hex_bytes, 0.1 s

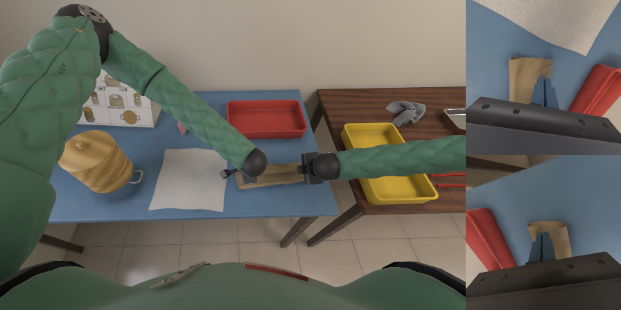R 273 715 421, -6 88 47, 10 47 -88, 1. L 46 701 408, -4 92 40, -10 -40 91, 2. Base. Head 0 55. Camera 753, 0 82 57, 100 0 0

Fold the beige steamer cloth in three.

80B83A81783C80C7F4FDC7FD7C28087AB8107FBFCA800800800800800
